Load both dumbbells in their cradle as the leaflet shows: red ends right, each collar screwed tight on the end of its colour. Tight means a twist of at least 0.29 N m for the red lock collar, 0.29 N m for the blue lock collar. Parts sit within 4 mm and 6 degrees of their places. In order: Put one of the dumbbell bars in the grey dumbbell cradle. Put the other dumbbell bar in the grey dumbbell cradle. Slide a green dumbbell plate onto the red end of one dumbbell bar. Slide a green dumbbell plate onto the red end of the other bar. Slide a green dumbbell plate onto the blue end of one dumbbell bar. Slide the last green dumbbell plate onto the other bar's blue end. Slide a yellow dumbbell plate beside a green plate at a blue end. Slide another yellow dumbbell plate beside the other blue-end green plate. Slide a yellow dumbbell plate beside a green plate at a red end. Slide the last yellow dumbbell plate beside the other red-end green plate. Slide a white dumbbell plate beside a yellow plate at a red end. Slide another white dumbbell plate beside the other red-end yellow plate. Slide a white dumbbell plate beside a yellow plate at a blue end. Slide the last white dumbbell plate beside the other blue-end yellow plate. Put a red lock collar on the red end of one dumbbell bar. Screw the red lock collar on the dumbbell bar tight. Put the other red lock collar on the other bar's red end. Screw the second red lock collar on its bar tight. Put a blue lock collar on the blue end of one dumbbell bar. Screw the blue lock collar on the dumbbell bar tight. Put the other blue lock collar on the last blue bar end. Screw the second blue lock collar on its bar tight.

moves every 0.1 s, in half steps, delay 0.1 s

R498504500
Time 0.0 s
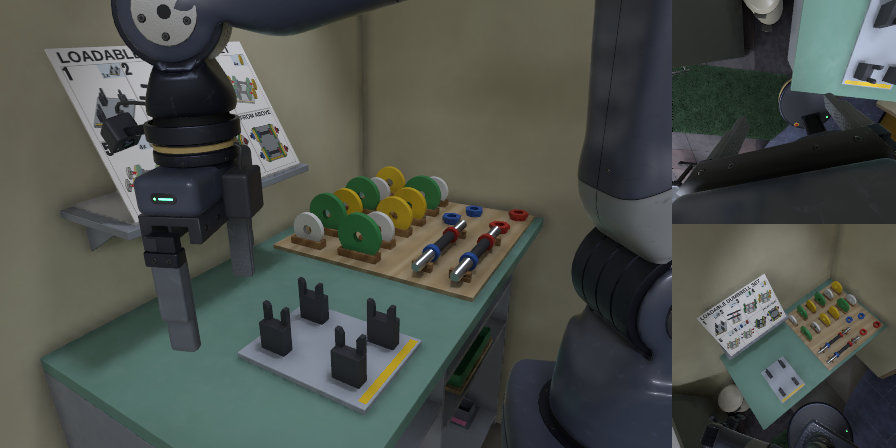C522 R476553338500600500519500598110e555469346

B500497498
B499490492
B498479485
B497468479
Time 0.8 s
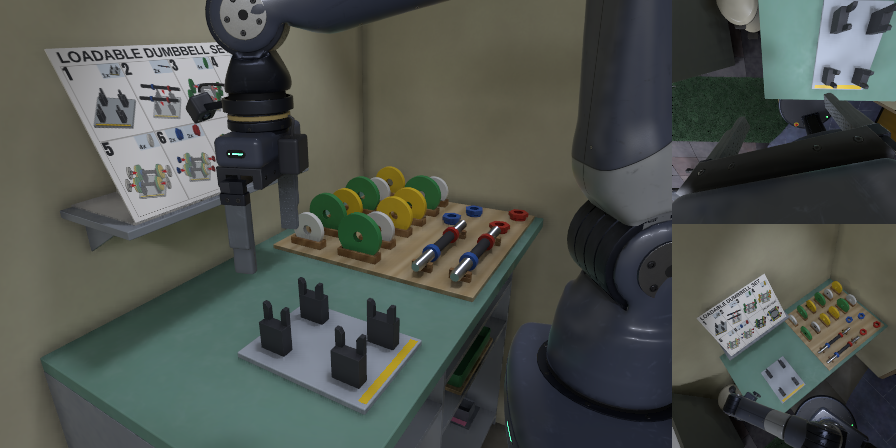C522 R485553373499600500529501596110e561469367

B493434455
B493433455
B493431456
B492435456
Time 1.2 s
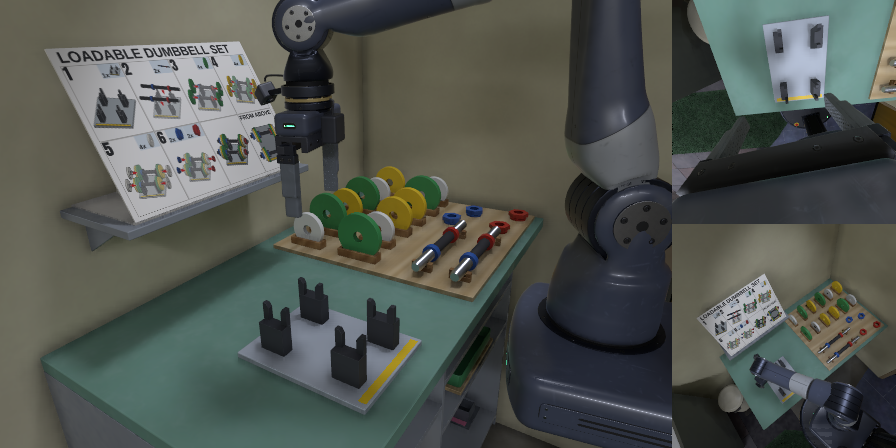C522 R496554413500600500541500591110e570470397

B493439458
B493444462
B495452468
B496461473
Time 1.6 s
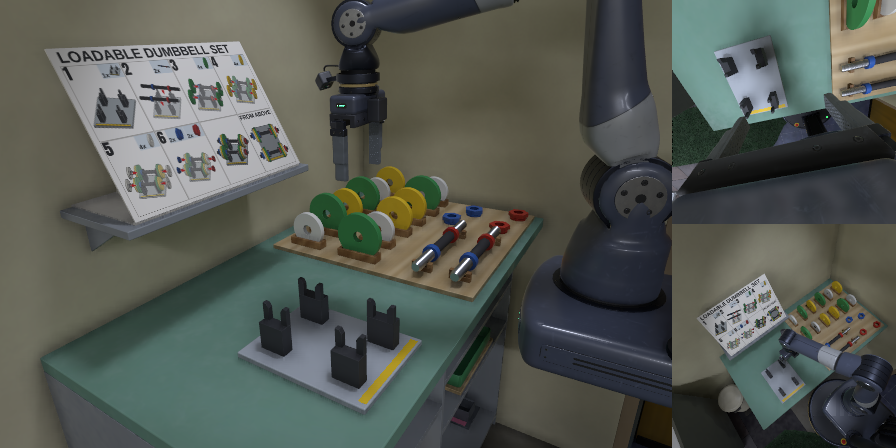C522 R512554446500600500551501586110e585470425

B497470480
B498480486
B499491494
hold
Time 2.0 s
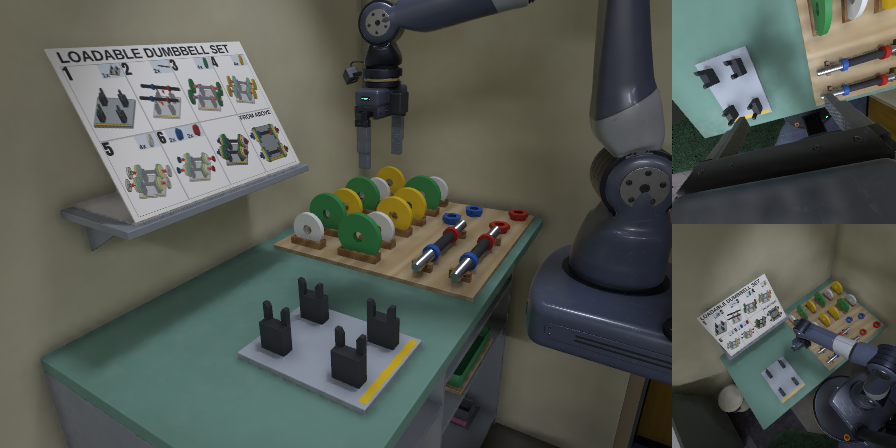C522 R523554464500600500556500583110e595469438

hold
hold
hold
R496504499
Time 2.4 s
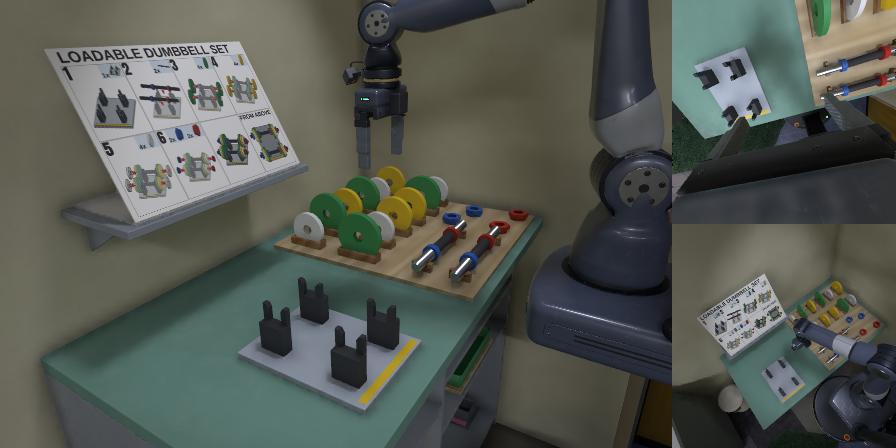C522 R523554464500600500556500583110e595470439

hold
hold
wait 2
R499506504500502500500
R503508507500506500497
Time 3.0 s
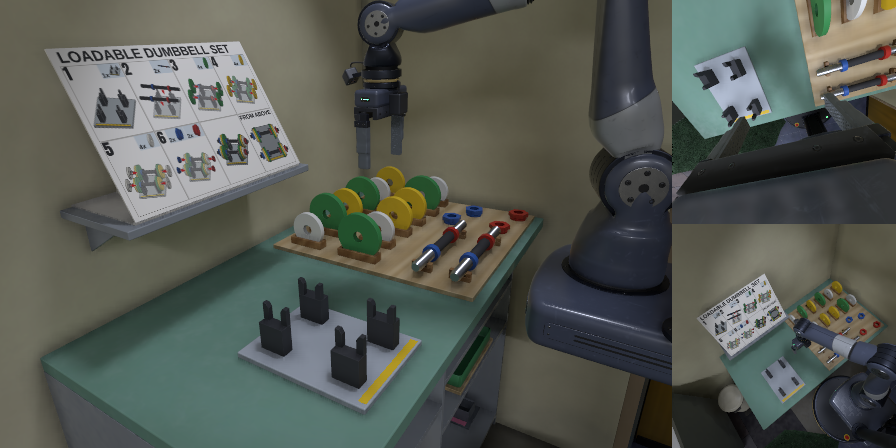C522 R522554463500600500556500583110e595470439

R506514511500512500507
R510520518500516500504
R517528525500522498500
R522530530500526500496
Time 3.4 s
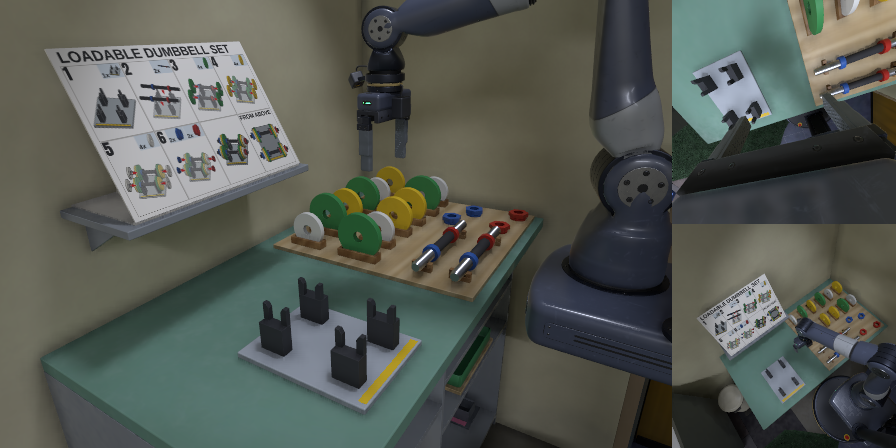C522 R525557466500600500563500578103e596469439

R526534530500528500500
R526534532500530500496
R525536534500532498500
R525536534500532498496
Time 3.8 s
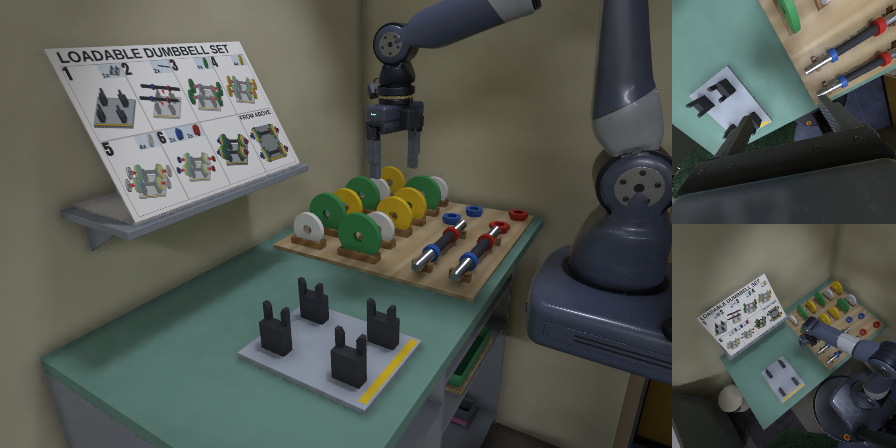C522 R530563473499600500578501563095e597469441

R523536534502530500500
R525536534502530500496
R525536534500530500500
R525534536500530500496
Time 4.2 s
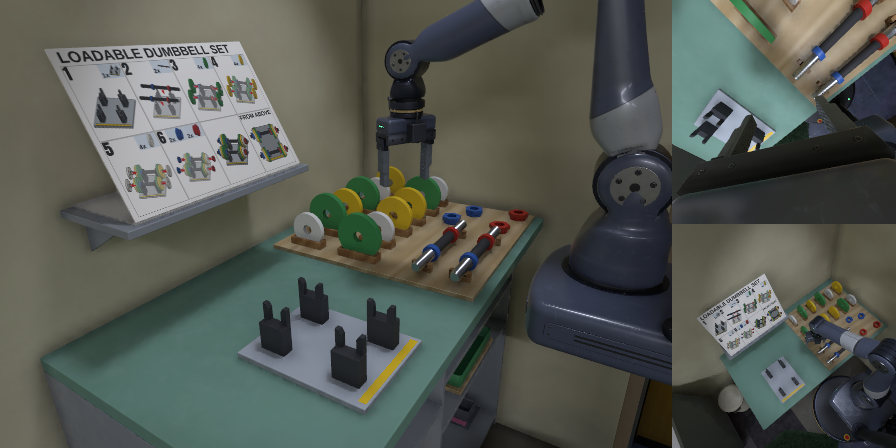C522 R537570480500600500590500543087e596470444

R525534536500532498500
R525534534500532498496
R526536532500530500500
R525536534502530500496
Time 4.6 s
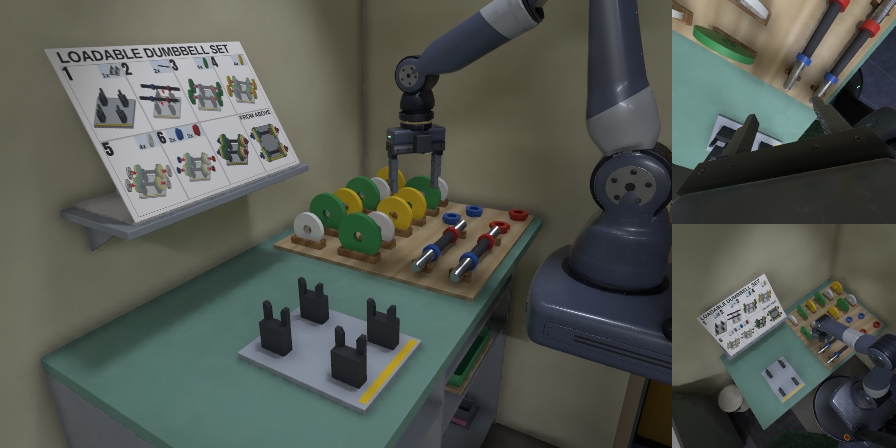C522 R543577488500600500598500521079e595471448

R525536536502532500500
R527536534500532500496
R527536534500530498500
R525534534500530498496
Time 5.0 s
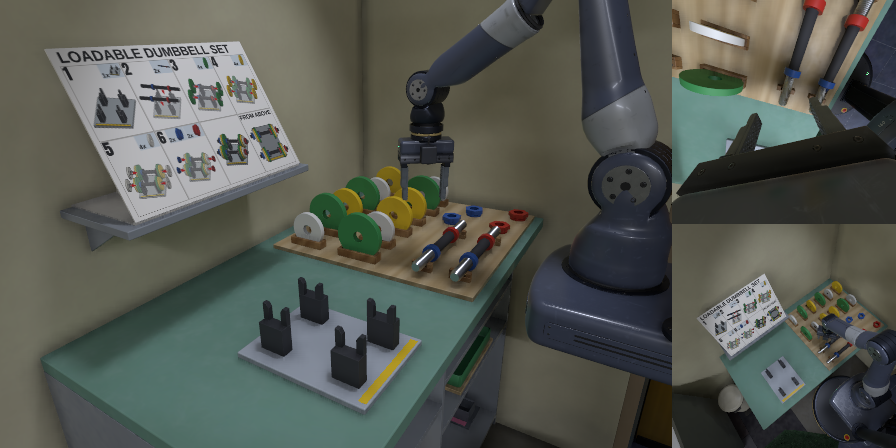C522 R549585496500600500600500497071e594472453

R525534534500530500500
R525534534500530500496
R525536534500532498500
R523536534502530498496
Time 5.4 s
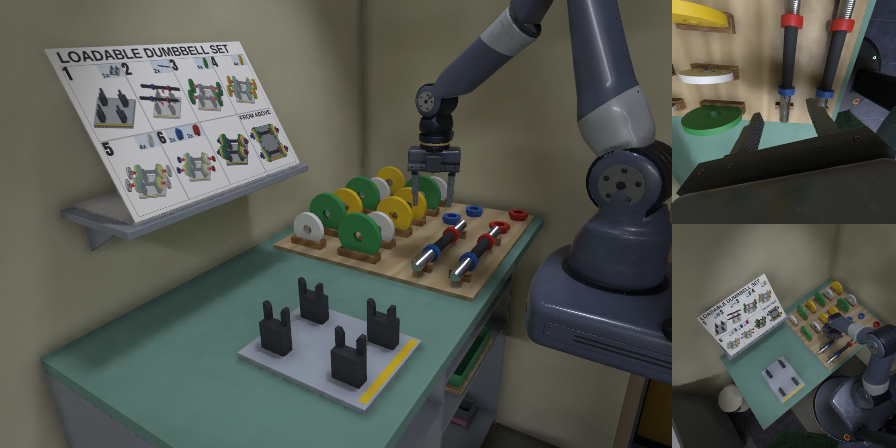C522 R556592503500600499597500474063e593474459

R524538532502530500500
R522538530500528500500
R519540525500524500500
R513544520500518500497
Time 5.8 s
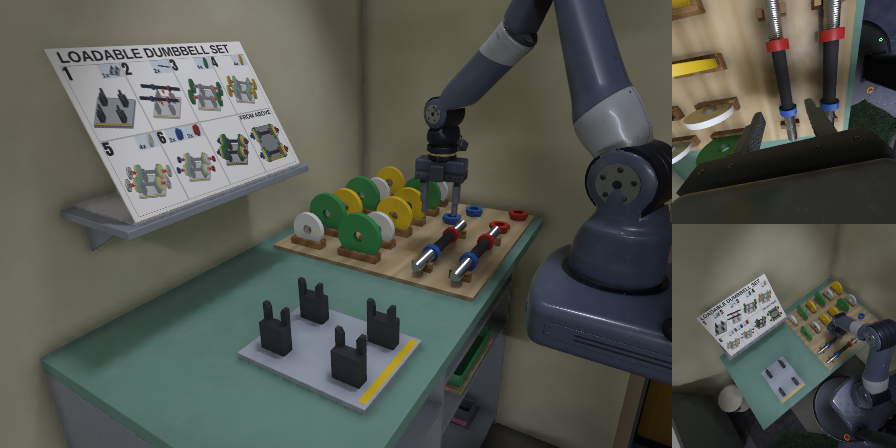C522 R561599510500600500588500453059e592478467

R508546513500512498500
R505546509502508498500
R501542504
R498536500500500500500
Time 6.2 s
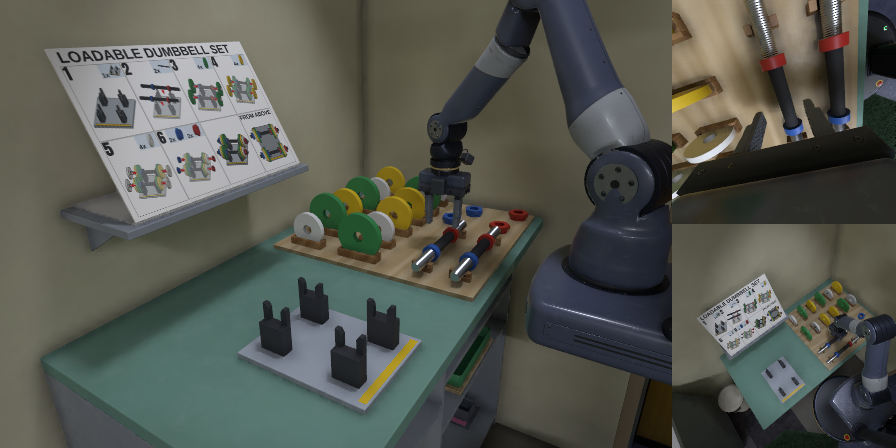C522 R564609514500600500583500444056e589482474

R496526499
R498518500
R498510500
hold
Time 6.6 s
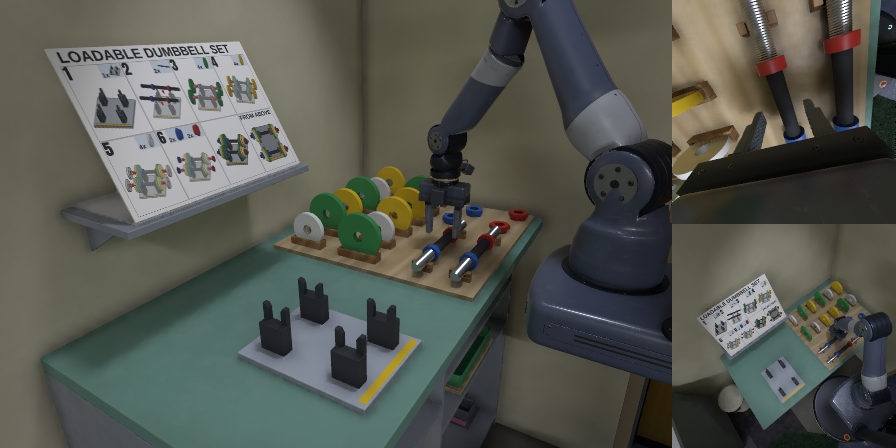C522 R564614514500600500583500444056e587485477

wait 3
R496504499
hold
R496504499
hold
hold
R496506499500500500503
R496512499500500500496
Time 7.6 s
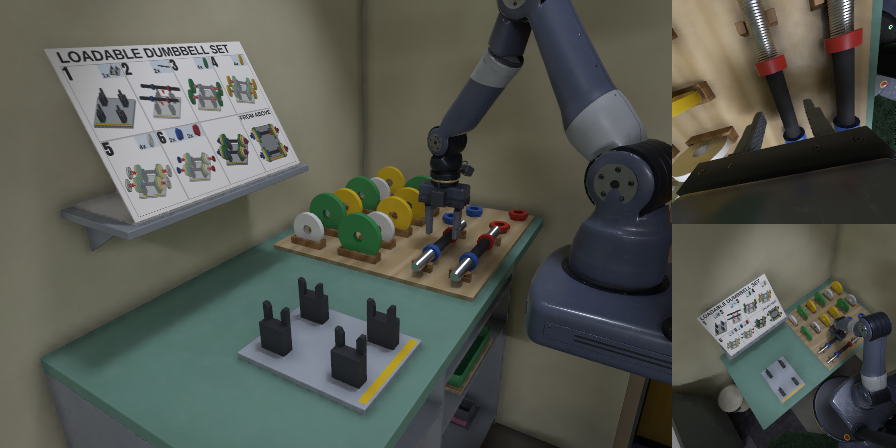C522 R564615514500600500583500444056e586485477

R496518499
R498522500500500500495
R498528500
R498532500500500500497
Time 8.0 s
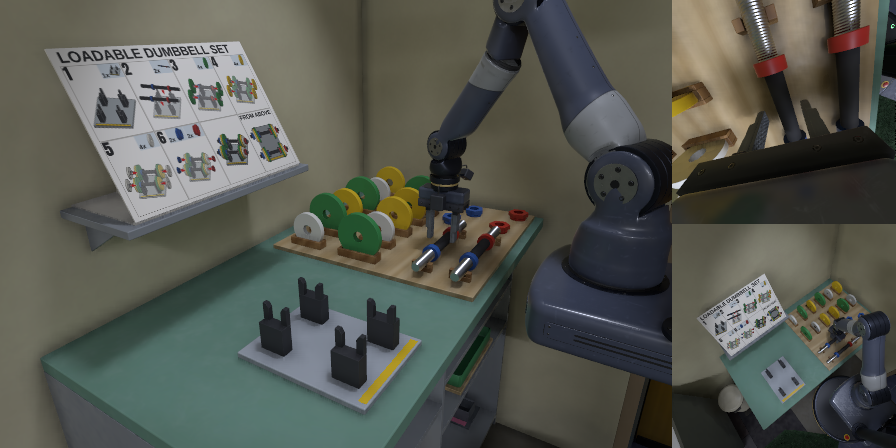C522 R564618514500600500583500444048e585487479

R496530499
R498526498
R498520498
R498514500
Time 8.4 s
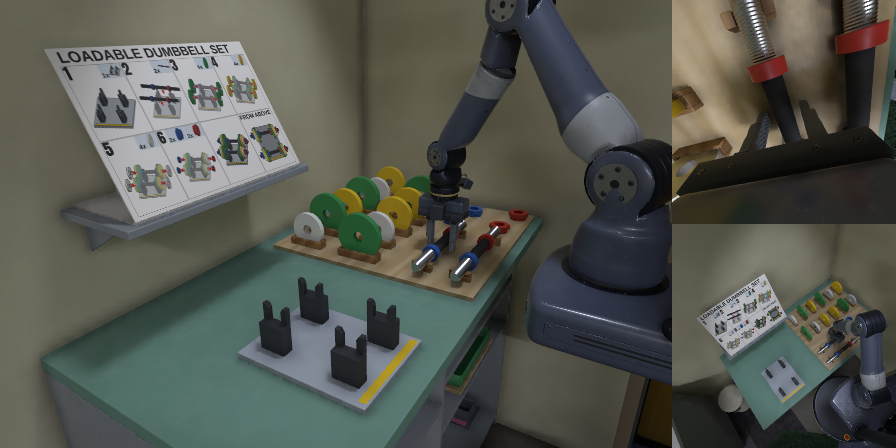C522 R564624514500600500583500444045e583491482

hold
hold
R496502499500502500460
R496502499500502500460
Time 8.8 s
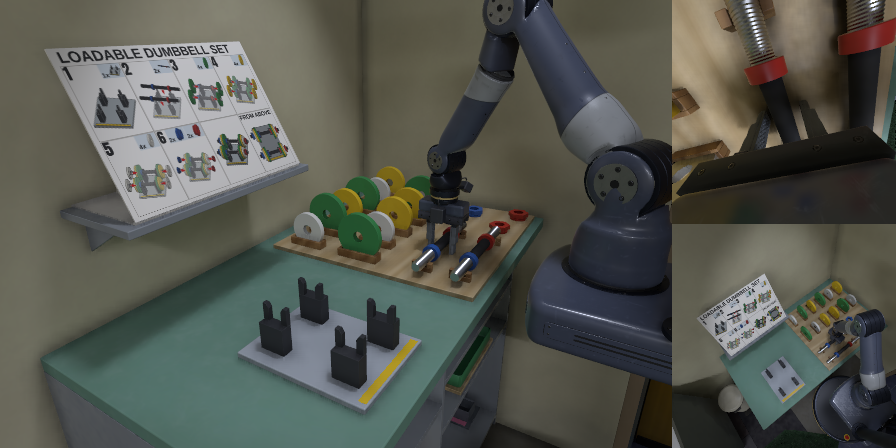C522 R564625514500600500583500444045e582492483

R498502500500500500460
R498502500500500500466
hold
hold
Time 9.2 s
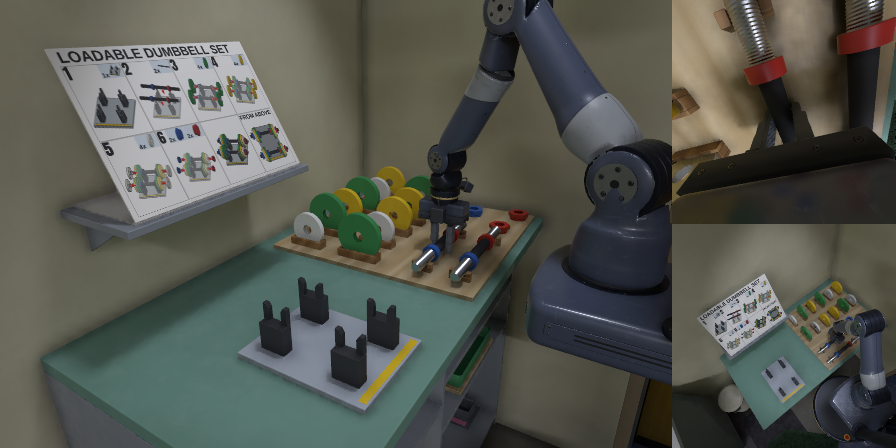C522 R564625514499600500583500444025e583491483

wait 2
R496500499
R496496499
R496488499
R496478499
R496464499
R494456497
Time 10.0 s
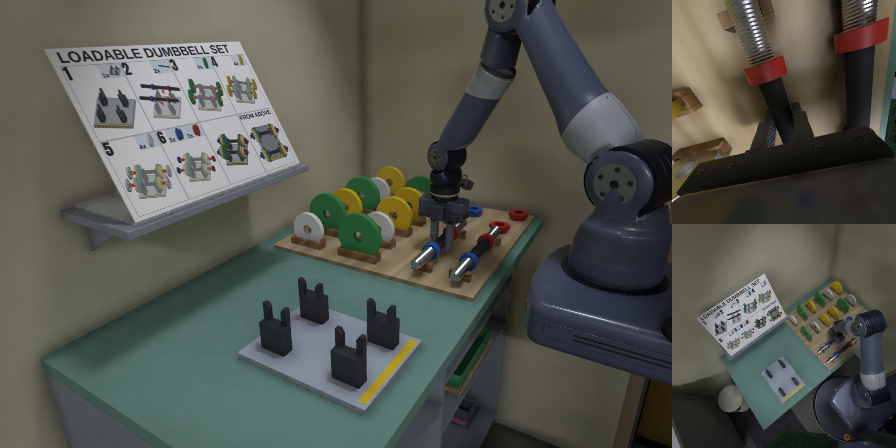C522 R564623513499600500582500443025e583490482

R493440493
R491434491
R486434486
R481438481
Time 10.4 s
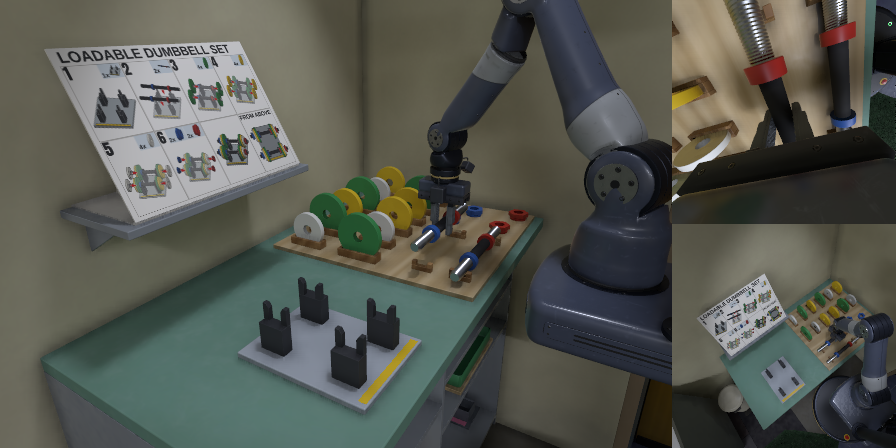C522 R564612512499600500582500443025e587483475

R472444474
R465454466
R452466454
R443476445
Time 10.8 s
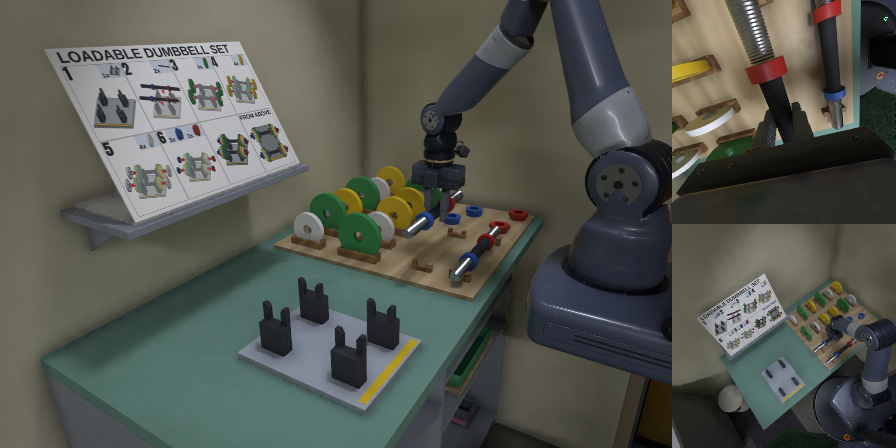C522 R558601506499600500582501443024e590478465

R434486438
R431492433500498500500
R429494433
R429494431
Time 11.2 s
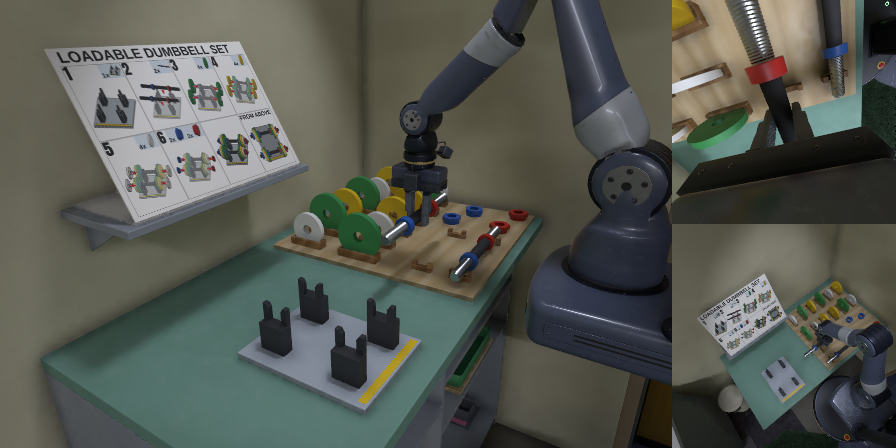C522 R544598491500600500583500444025e585477458

R429494433
R429492433
R425492432
R425492432
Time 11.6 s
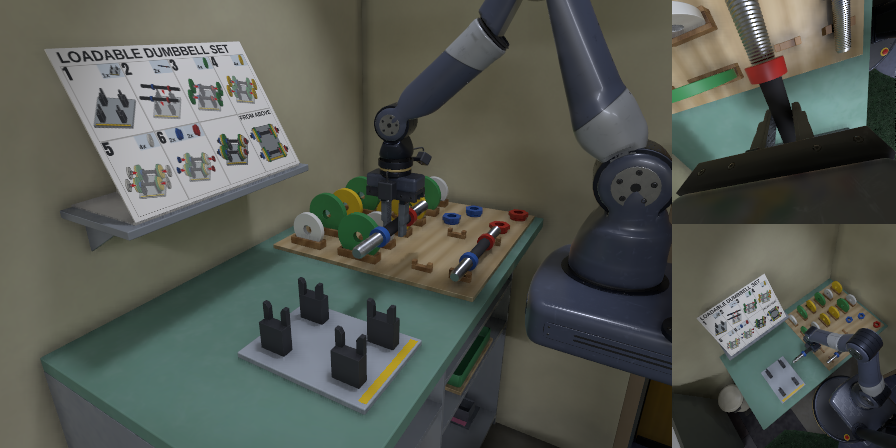C522 R529597476500600500583500444025e579478452

R429494435
R429494435
R429494433
R429496435
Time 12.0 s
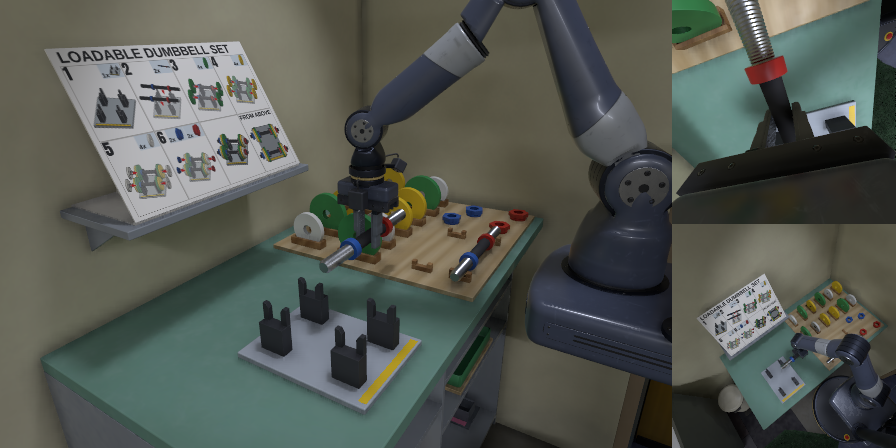C522 R514597462500600500583500444025e571481446

R428496439
R428494443
R430494443
R430496443
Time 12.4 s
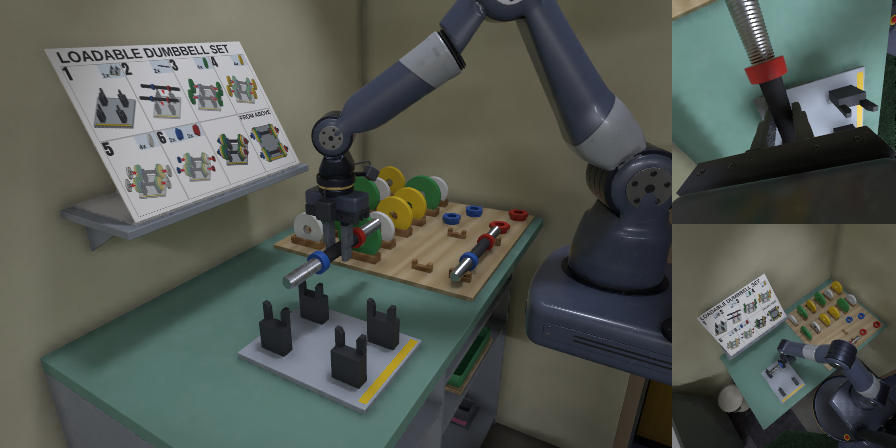C522 R501597450500600500583500444025e563486440

R431498445
R433498448
R444502455
R453506463
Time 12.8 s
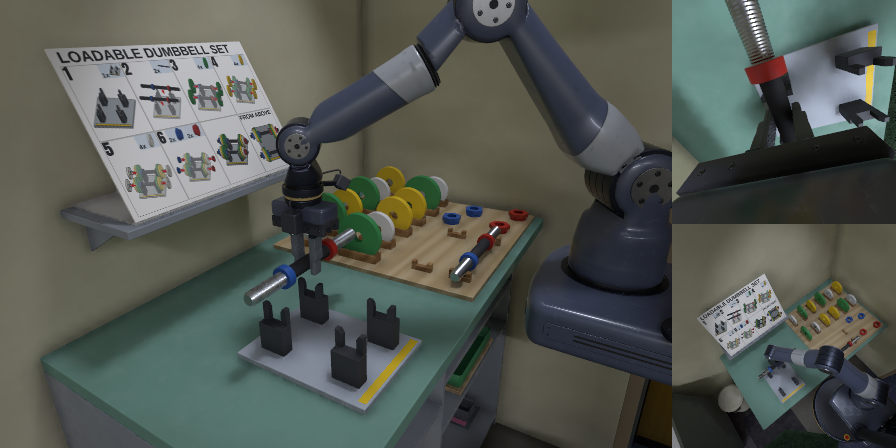C522 R486597437500600500583500444025e554493434

R465512475
R476516484
R487518492
R494516497
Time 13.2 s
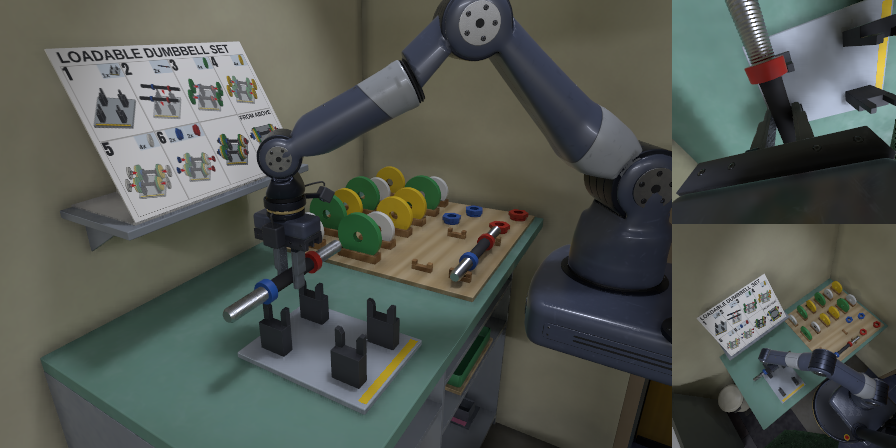C522 R480601432500600500583500444025e549499432

R498510500
R496504499
hold
hold
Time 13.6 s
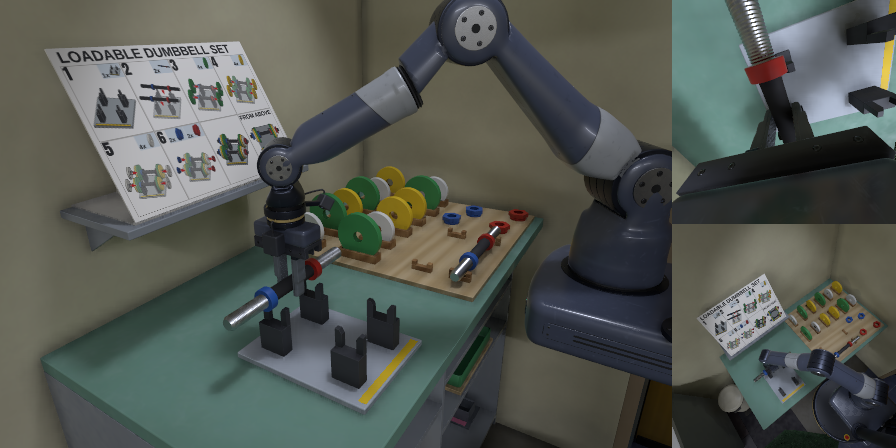C522 R480604432500600500583500444025e547500431

hold
R498496500
hold
R500498502
R502498502500502500500
R502500502
R500502500
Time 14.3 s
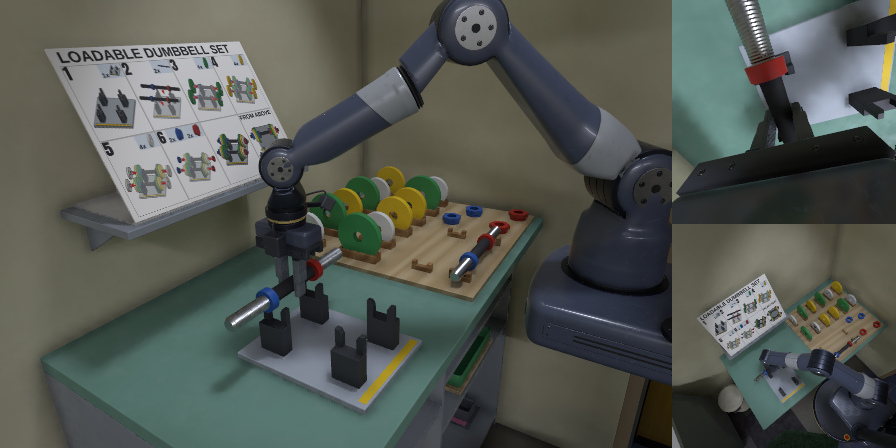C522 R481605432500600500583500443025e548500432

R498504500
R496506499
R496506501
R496506501
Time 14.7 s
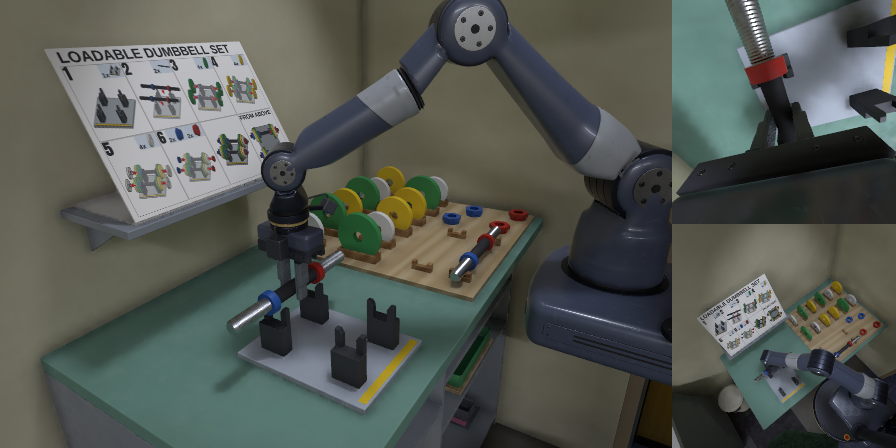C522 R481606432500600500582500443025e547501432

R498506500
R498508498
R496508499
R496506499
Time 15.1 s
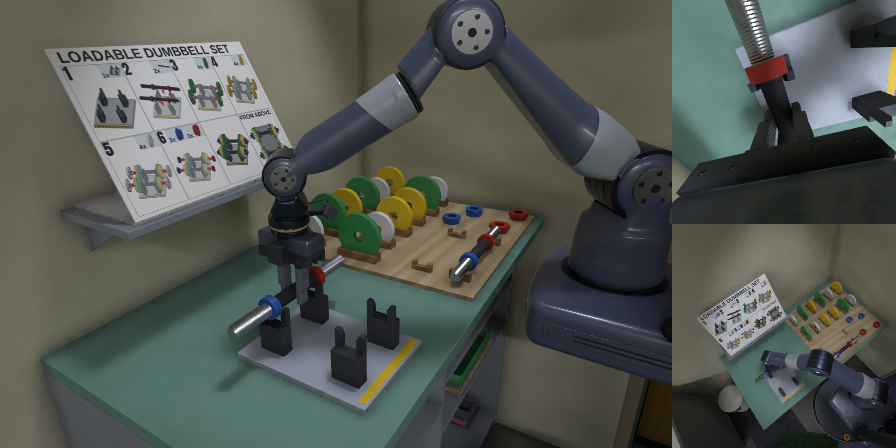C522 R481609432500600500582500443025e546502432

R496504501
R496506499
R496506499
R496506499
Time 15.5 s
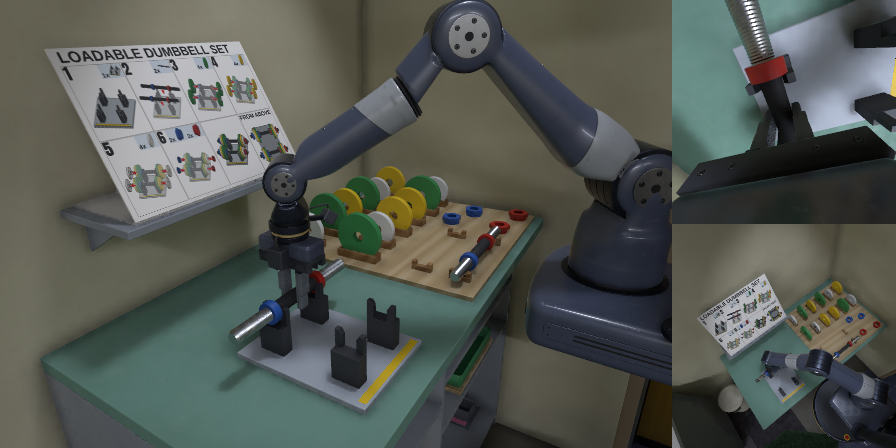C522 R481611433500600500582500443025e545503432

R496504499
R496506499
hold
hold
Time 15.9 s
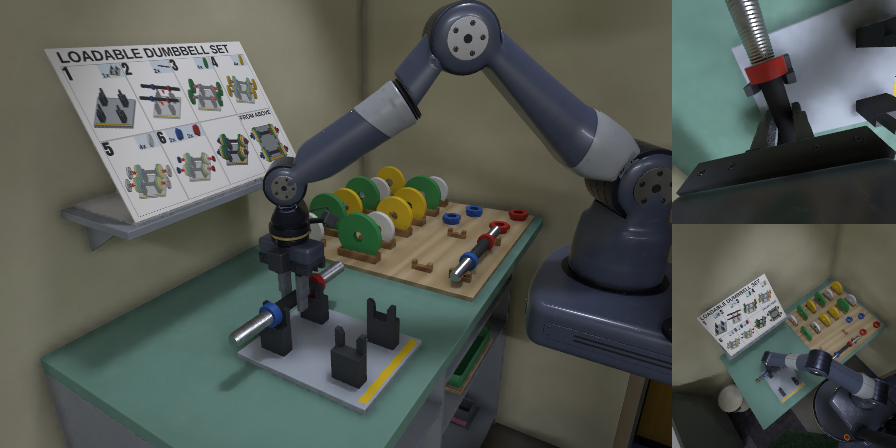C522 R481612432499600500583500443025e545504432

R496496499
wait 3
R498496500
hold
hold
R496496499
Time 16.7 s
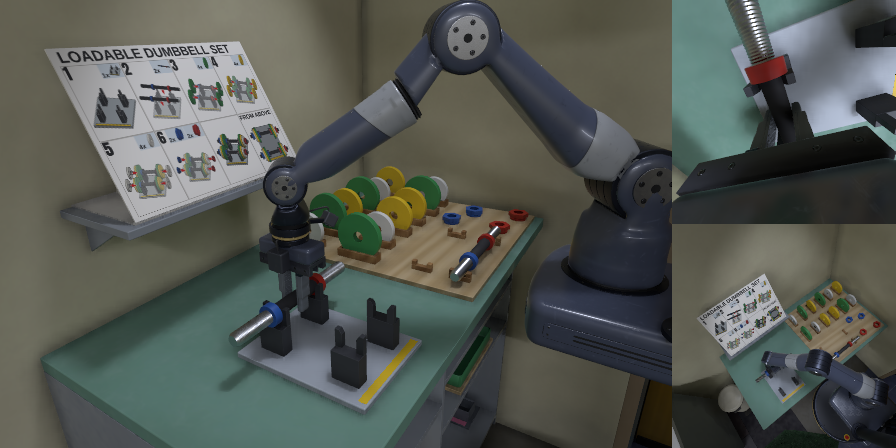C522 R481612432499600500582500443025e545503432

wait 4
R498504500500500500521
hold
hold
R496506499
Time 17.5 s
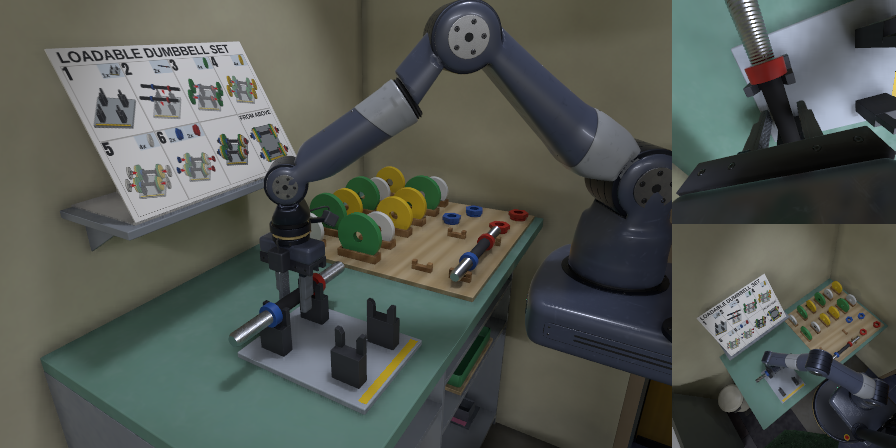C522 R481612433499600500582501443043e545503432

hold
hold
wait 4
R496506499
hold
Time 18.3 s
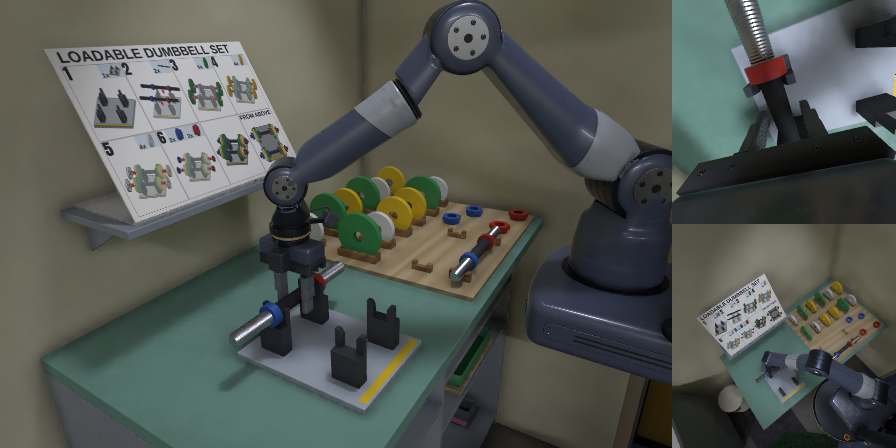C522 R481612432499600500582500443046e545503432

hold
R496502499
R496502499500500500504
hold
R496496499
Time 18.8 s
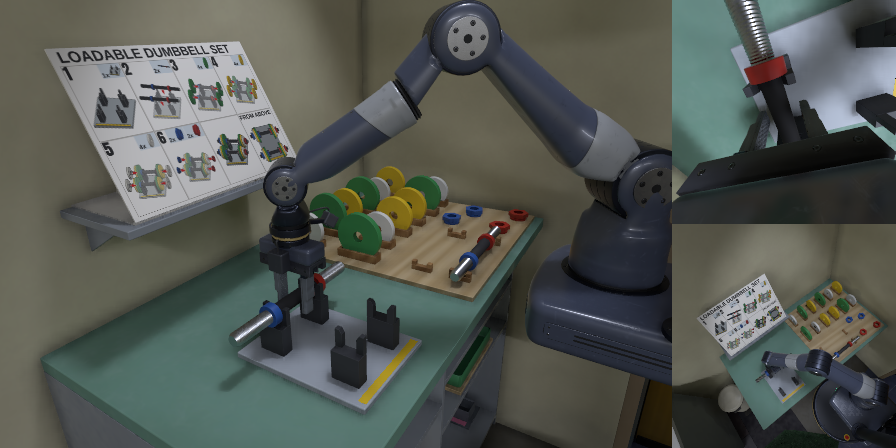C522 R481612432499600500582501443049e545503432

R496482499
R496468501
R499460504
R509458509500500498505
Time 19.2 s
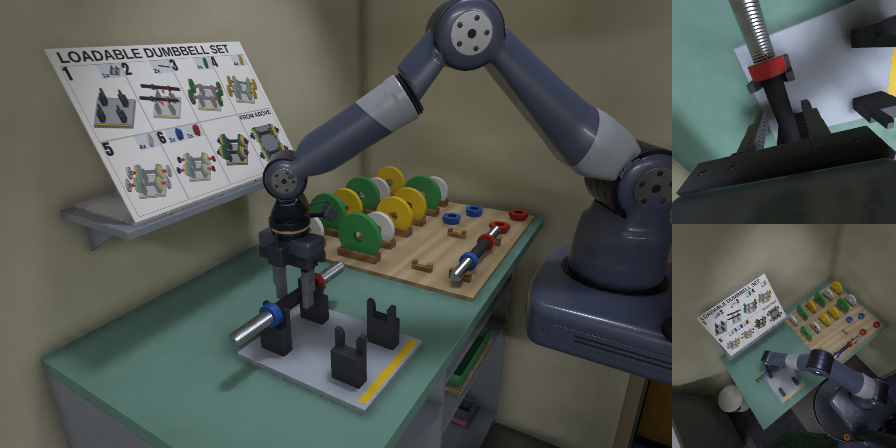C522 R481608433499600500582501443050e547501432

R522464517
R536476528
R553486540
R565494550
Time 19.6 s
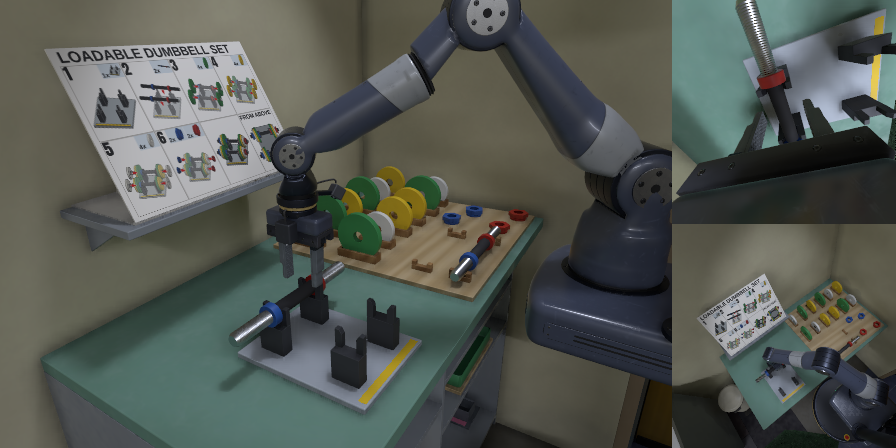C522 R486600436500600500582500443055e552495434

R575504556
R580508558
R582506559502500500503
R582504561
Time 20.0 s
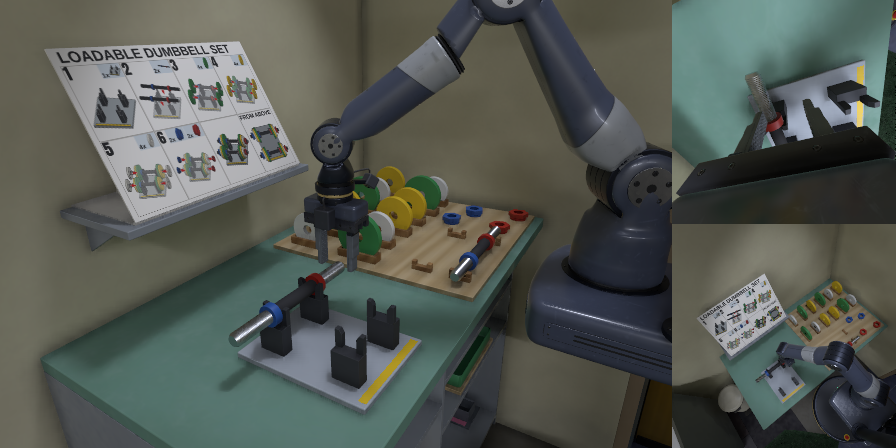C522 R503599448499600500582500443055e562486439

R584506561500500498500
R584508561500500498497
R584506559
R582506559
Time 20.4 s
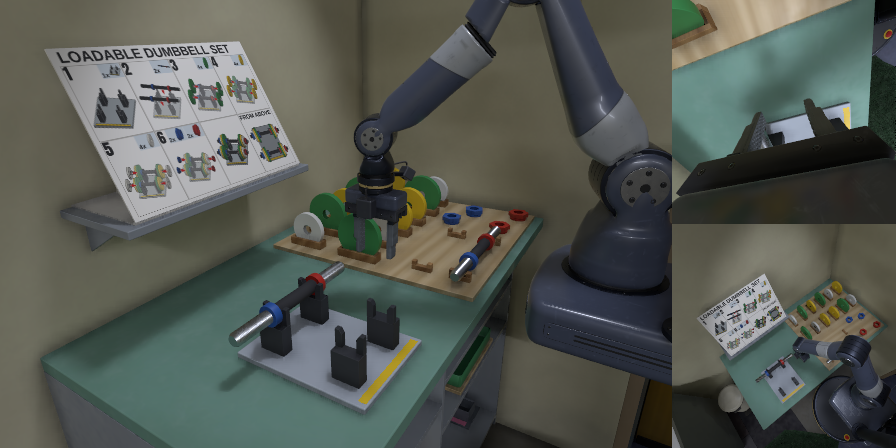C522 R522600462499600500582501443055e573480445

R582506561
R582506561
R580506558
R579508556500500498504
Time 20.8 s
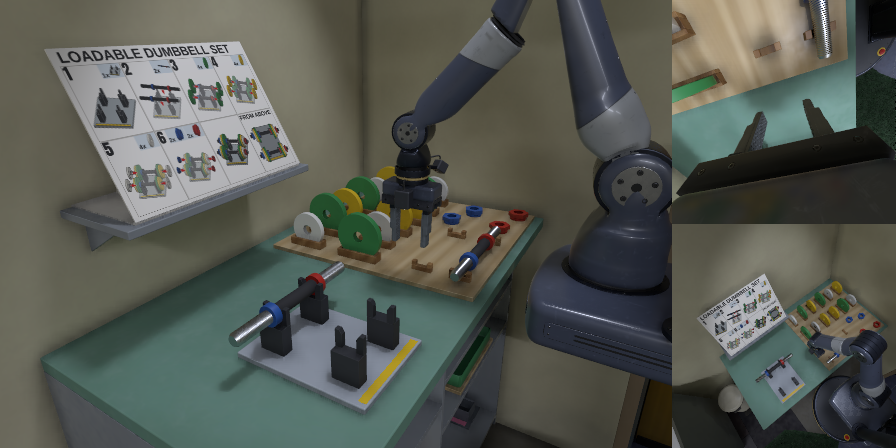C522 R541601475499600500582501443055e582476451

R579508554
R579512550
R578514548502500498497
R574514545
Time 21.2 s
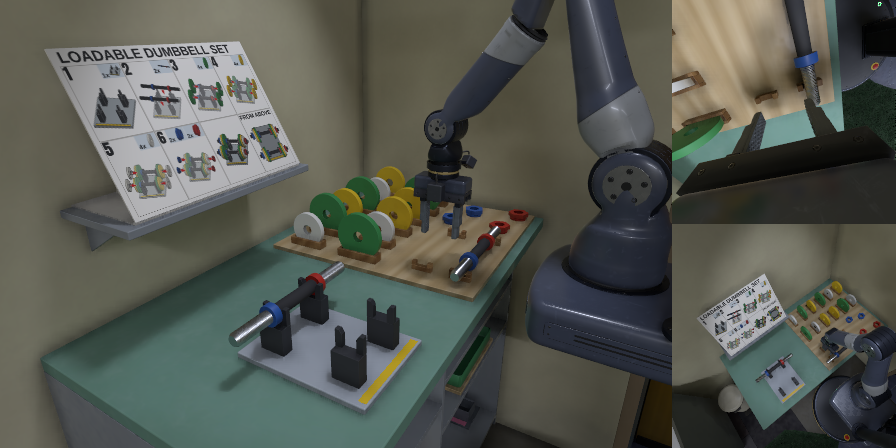C522 R559602487499600500582500443059e591474456

R574516543
R571518539
R559522535
R548526529500500498500
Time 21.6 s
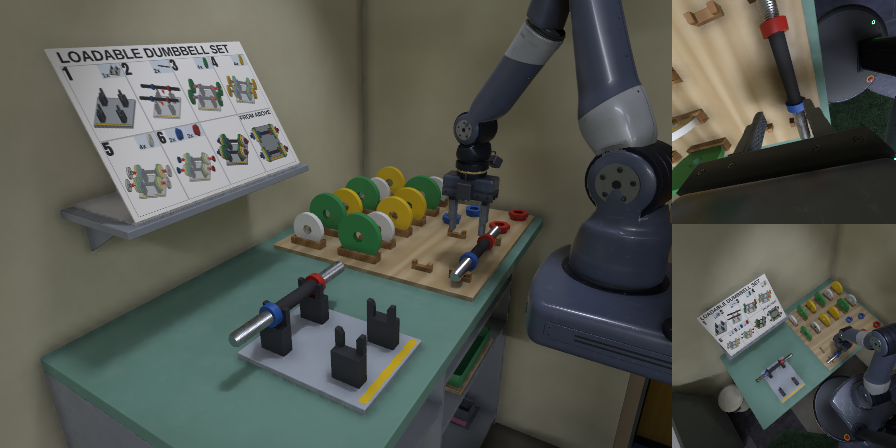C522 R576605496499600500582501443056e597474462

R533532521
R521536511
R507534505
R500528502
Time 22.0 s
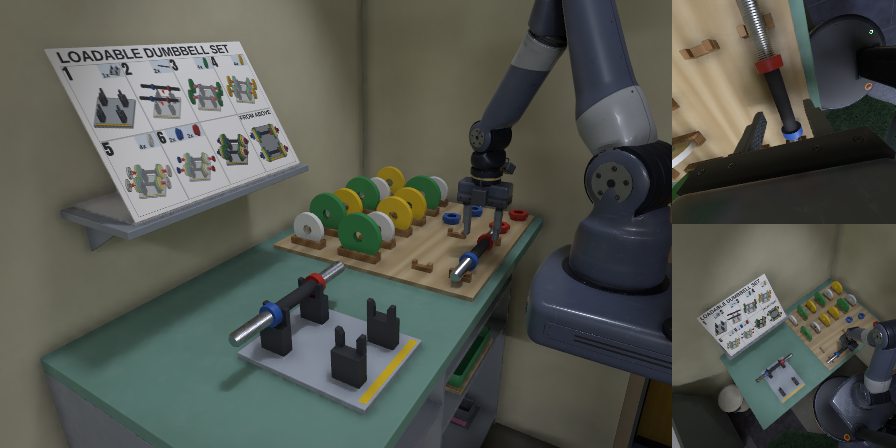C522 R584611500499600500582500443056e598477469

R498522502
R498514502
hold
hold
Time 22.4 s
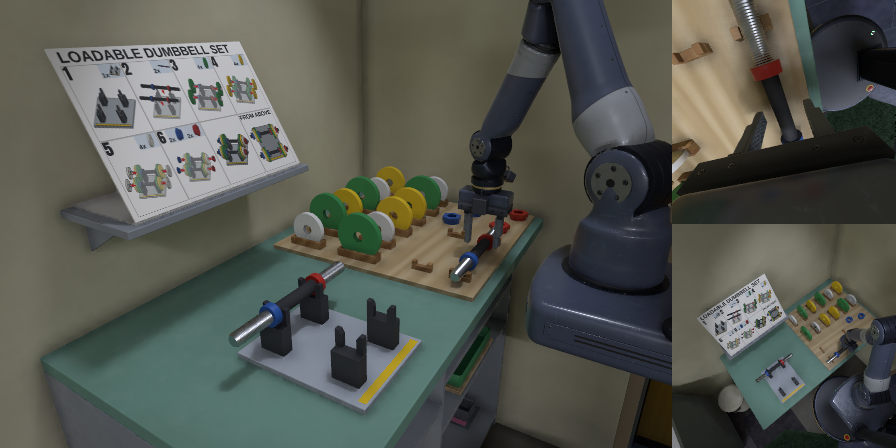C522 R585616501500600500582500443056e596479473

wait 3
R496502499
hold
hold
R496504499
R494506499500500500497
R492512499500500500507
R492516499500500500504
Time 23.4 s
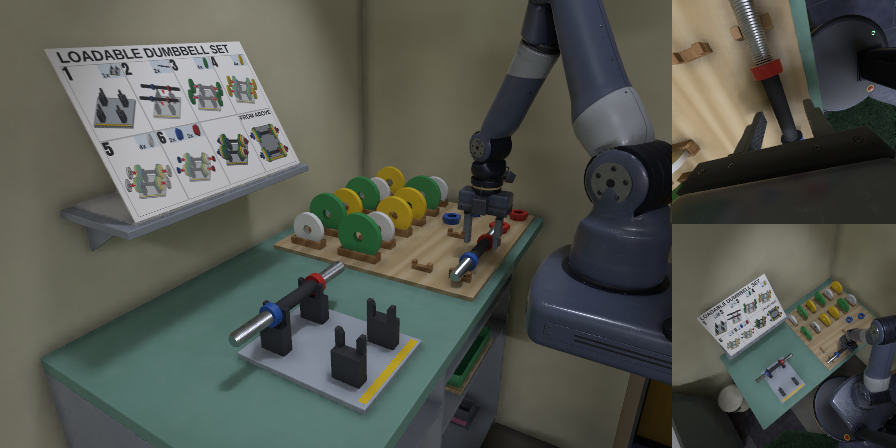C522 R585616501500600500582500443056e596480473

R492520499
R490522499498498500507
R492526501
R494526501
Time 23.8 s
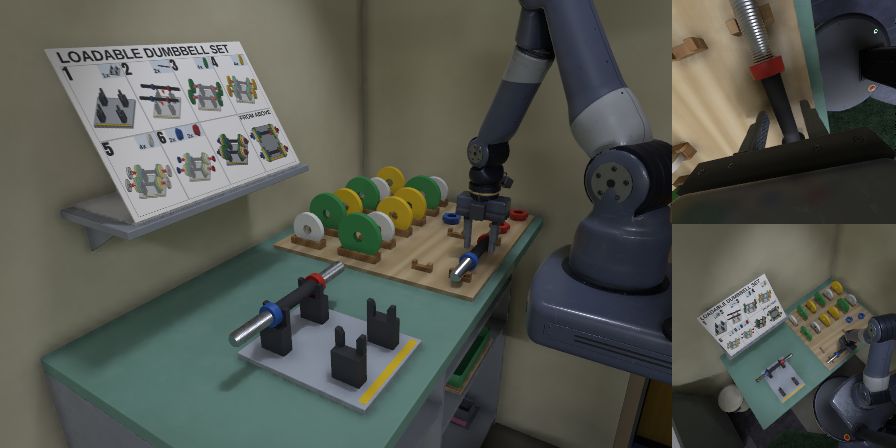C522 R583619501500600500583500444047e594482476

R496524499
R496520499
R496514499
R496510499500500498503
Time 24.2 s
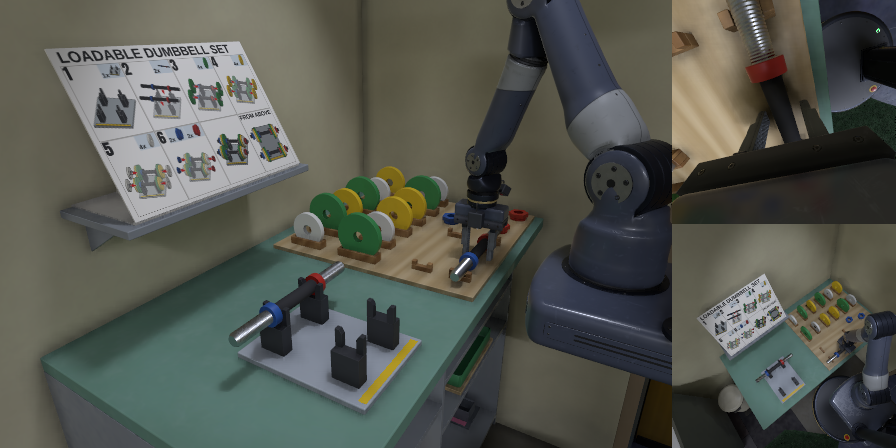C522 R583624501499600500583500444047e591485480

hold
R496504499500500500495
hold
R498502500500502500460
